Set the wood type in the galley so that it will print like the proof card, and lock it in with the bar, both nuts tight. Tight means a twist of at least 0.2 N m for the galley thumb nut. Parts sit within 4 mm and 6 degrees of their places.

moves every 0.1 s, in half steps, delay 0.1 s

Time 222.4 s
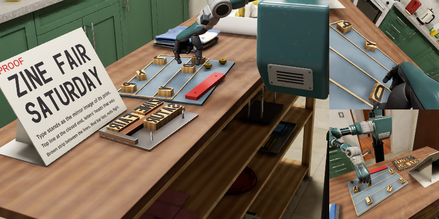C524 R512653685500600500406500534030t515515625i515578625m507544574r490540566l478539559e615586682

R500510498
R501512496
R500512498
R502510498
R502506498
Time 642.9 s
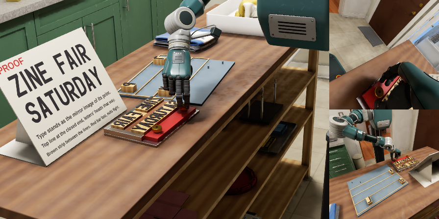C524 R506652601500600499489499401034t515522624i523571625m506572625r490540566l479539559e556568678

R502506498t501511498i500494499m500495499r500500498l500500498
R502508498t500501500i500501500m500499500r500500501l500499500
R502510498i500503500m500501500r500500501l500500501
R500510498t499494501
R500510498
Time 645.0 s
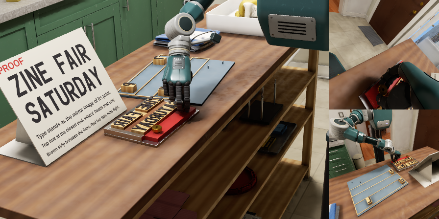C524 R506656602500600499489499401017t516532623i524564625m505563624r490540563l479539557e556571677

Rr500500497l501501498
Rr500500497l500500498
Rt503535483r500500497l500500498
hold
R501498494500510500500r500501497l500501498
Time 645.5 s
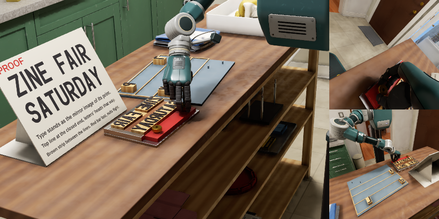C524 R506656602500600499489500401016t516532624i525562625m504562624r490540559l479540554e556571677

R501498494500520500500e503484503
R501496494500518500500
Rr499501499l500501499
hold
hold
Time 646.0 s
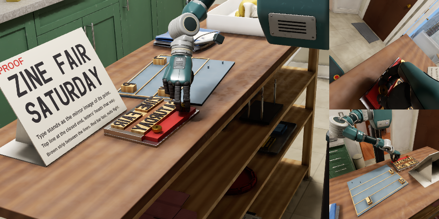C524 R506656602501600499480500402016t514532624i525562624m504563624r490542557l478541551e556568678

R499498496500512502500r500502499
R499498496500522502500
R499496496500518500500
R499496496500508500500
hold
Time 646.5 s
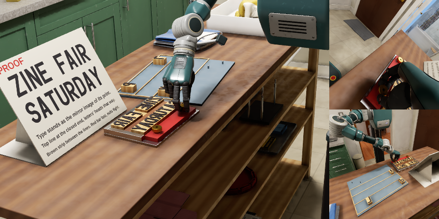C524 R506656602501600499470500405015t514532624i525562624m504563624r490543556l478541551e556567678

hold
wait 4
R499498496502512500500
R499498496502522500500e509498504
R501498496500520500500
Ri495483493
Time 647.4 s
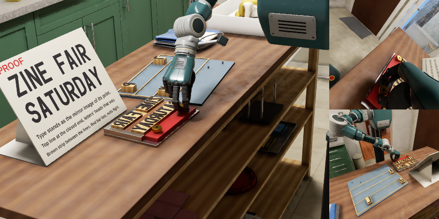C524 R506656602501600500461500408015t514532624i525562625m504563624r490543556l478541551e558566679

R499498496t505532485i495484494m502485493
Rt504525490i497488495m502488495l500501499
Rt504528488i498485495m501487495
Rt503526490i498487496m500489496
Rt503528489i497486495
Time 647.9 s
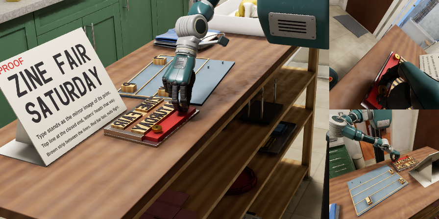C524 R506656602501600499459500409017t515531624i523563625m506563625r490544556l478542550e558567679

Rt503528488i497485494m500488494
Rt503525490i498486495m500489495
hold
hold
hold
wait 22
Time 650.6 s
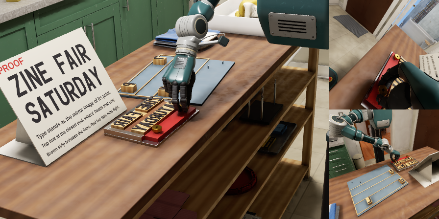C524 R506656602501600499459500409017t515531624i524563625m506563625r490544556l478542550e558567679

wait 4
R503498497502512500500
R501498496502524500500
R501498496500522500500
hold
Rt504527489m500488495
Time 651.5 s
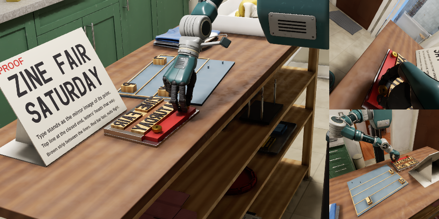C524 R506656601501600499449500414017t513531624i524563625m506564625r490544556l478542550e560568679

hold
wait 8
Rt506527489
hold
hold
hold
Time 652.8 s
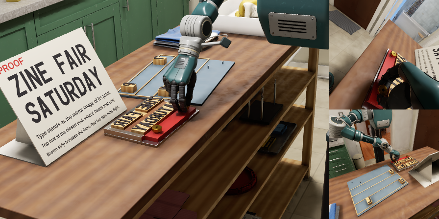C524 R506656602501600499449500414017t514531624i524563625m507563625r490544556l478542550e560568679

Rt504526490
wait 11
Rt505526490
hold
hold
R503500497500514500500
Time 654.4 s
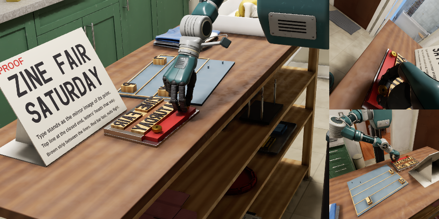C524 R506656601501600499449500414017t514531624i524563625m507563625r490544556l478542550e560568679

R501500494502524500500
R501498496502522500500t506528489
R501498496t506531486i497484494m499486494
R501500496500502500500t507535484i497483493m499484493
Rt506532486i497484494m499486494
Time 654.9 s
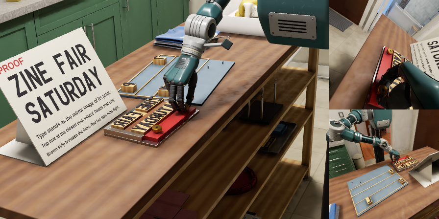C524 R506656601501600500438500421017t515531624i524563625m506563625r490544556l478542550e563572680

Rt505528489i498487495m499488495
R503498497500508500500t506533485i497484494m499486494
R503498497500520500500t505526490i498487496m500489496
R501498496500524500500
Rt505528489i498486495m500488495
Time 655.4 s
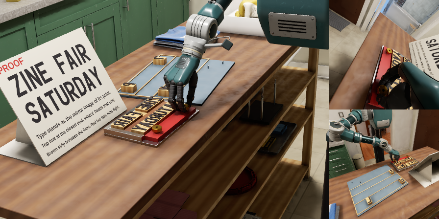C524 R506656601500600500432500427017t515531624i523563625m506563625r490544556l478542550e567576680

Rt506531487i497484494m500486494
Rt505528489i497486495m500488495
Rt505526490i498487495m500489495
Rt504521492i498490496m500491496
Rt501508498i499496499m500497499
Rt500499500i500501500m500501500
Rt500499500i500501500m500501500
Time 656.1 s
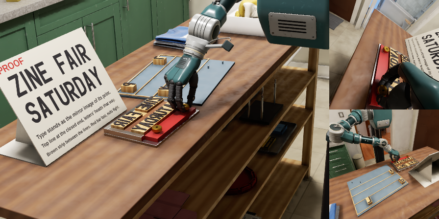C524 R506656601500600500430500429019t515530624i523563625m506564625r490544556l478542550e567577680

Rt500499500i500502500m500502500
Rt501499500i500502500m500502500
Rt501496500i500505500m500505500r500499501l500499501
Rt501496500i500503500r500499502l501497503
Ri500502500m500502500r500499505l500498504
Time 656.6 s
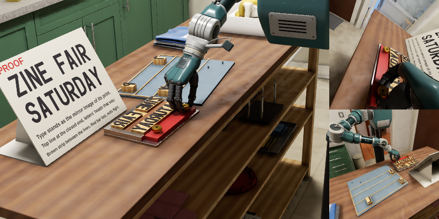C524 R506656601500600500430500429029t515525624i523568625m506569625r490543557l478541552e567577680

Rt500499500r500497505l501498506
Rr500498506
R500500498500496500500r500499505l501500504
R500500498500490500500l500500502
R500500498500478500500r500500502l500500502e476466499
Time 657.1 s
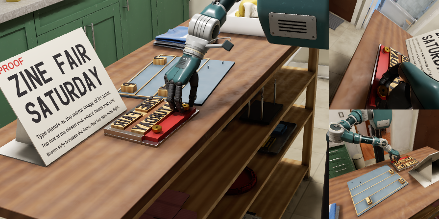C524 R506656601501600499432500427030t515524624i523569625m506569625r490540565l479539559e566576680

R500500498500470500500
R498498498500466500500
R500498498502466500500e465456492
R500500498502466500500e477480493
R500500498500466500500
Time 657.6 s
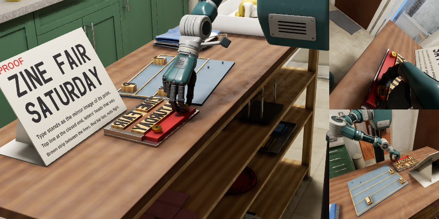C524 R506656602500600500454500411030t515524624i523569625m506569625r490540566l479539560e558566679

R501498496500464500500
R501498496500464500500
R501500494500464500500
R501502496500466500500
R501500496500474500500
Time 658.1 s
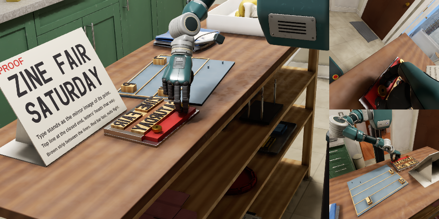C524 R506656601500600500483500401030t515524624i523569625m506569625r490540566l479539560e555569677

R501500496500482500500
hold
R501500496500496500500
hold
Rt500505500i500496500m500495500
